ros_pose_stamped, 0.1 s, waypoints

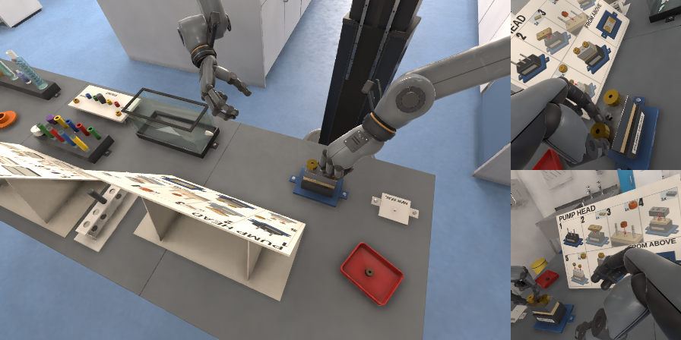R 434 -155 971, -17 82 -55, 98 19 -1, 62, tips 17 7 124, 27 86 124, 6 86 124, -13 40 66. L 434 127 889, 0 1 -100, -87 49 1, 10, tips 17 -27 123, 25 -63 125, 6 -44 67, -13 -40 59. Base. Camera 783 196 1420, -39 -37 -85, -58 81 -8
right_pose: {position: {x: 0.4341, y: -0.1551, z: 0.9711}, orientation: {x: -0.561, y: -0.679, z: -0.296, w: 0.369}}
right_gripper: {position: 0.0619}
right_thumb: {thumb_x: 0.0169, thumb_y: 0.0074, thumb_z: 0.1235}
right_index: {index_x: 0.0271, index_y: 0.0859, index_z: 0.1245}
right_middle: {middle_x: 0.0056, middle_y: 0.0858, middle_z: 0.1244}
right_ring: {ring_x: -0.0131, ring_y: 0.0402, ring_z: 0.0664}
left_pose: {position: {x: 0.4337, y: 0.1272, z: 0.8891}, orientation: {x: -0.504, y: 0.864, z: 0.005, w: 0.000}}
left_gripper: {position: 0.0098}
left_thumb: {thumb_x: 0.0165, thumb_y: -0.0275, thumb_z: 0.1230}
left_index: {index_x: 0.0250, index_y: -0.0635, index_z: 0.1245}
left_middle: {middle_x: 0.0056, middle_y: -0.0441, middle_z: 0.0666}
left_ring: {ring_x: -0.0133, ring_y: -0.0403, ring_z: 0.0593}
base: {forward: 0.0000, left: 0.0000, turn_left: 0.000}

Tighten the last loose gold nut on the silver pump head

right_pose: {position: {x: 0.4342, y: -0.1553, z: 0.9705}, orientation: {x: -0.562, y: -0.679, z: -0.296, w: 0.369}}
right_gripper: {position: 0.0628}
right_thumb: {thumb_x: 0.0170, thumb_y: 0.0066, thumb_z: 0.1232}
right_index: {index_x: 0.0270, index_y: 0.0862, index_z: 0.1242}
right_middle: {middle_x: 0.0056, middle_y: 0.0859, middle_z: 0.1244}
right_ring: {ring_x: -0.0131, ring_y: 0.0402, ring_z: 0.0665}
left_pose: {position: {x: 0.4342, y: 0.1288, z: 0.8887}, orientation: {x: -0.589, y: 0.808, z: 0.003, w: -0.003}}
left_gripper: {position: 0.0148}
left_thumb: {thumb_x: 0.0162, thumb_y: -0.0240, thumb_z: 0.1231}
left_index: {index_x: 0.0252, index_y: -0.0677, index_z: 0.1248}
left_middle: {middle_x: 0.0056, middle_y: -0.0441, middle_z: 0.0680}
left_ring: {ring_x: -0.0133, ring_y: -0.0404, ring_z: 0.0603}
base: {forward: 0.0000, left: 0.0000, turn_left: -0.001}
